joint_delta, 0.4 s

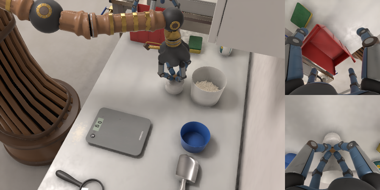R joints 4 67 -61 37 51 -80 -17, 924 -65 982, 13 2 -99, 70 70 11, 18, tips 0 -19 175, 19 1 175, 0 19 175, -19 0 175. L joints 29 51 -52 86 42 -116 121, 764 211 1069, 0 0 -100, 0 -100 0, 195, tips 0 110 179, 110 0 179, 0 -110 179, -110 0 179. Torso joints 488. Camera 1029 -886 1866, -18 60 -78, 96 29 1

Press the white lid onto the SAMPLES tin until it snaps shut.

R545502507616494422541523t500486502i515500503m500514503r487500503 L501499500502500499501500
